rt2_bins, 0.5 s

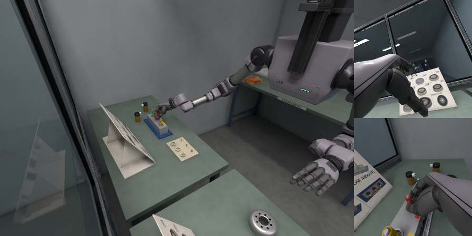R 515 -629 93, 70 14 -71, 17 -99 -3, 9, tips 15 32 125, 21 57 125, 5 55 125, -12 44 55, -28 40 51. L 411 263 280, 78 -24 -58, -62 -22 -75, 96, tips 15 12 123, 26 -105 124, 5 -106 125, -16 -106 122, -40 -102 103. Base. Camera 960 384 786, -44 -72 -54, -85 52 0

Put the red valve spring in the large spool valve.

0 128 128 128 128 128 125 218 127 120 130 128 134 129 128 132 129 128 128 128 128 128 128 128 128 128 128 128 128 0 128 128 128 128 128 128 128 128 128 128 128 128 128 128 128 128 128 128
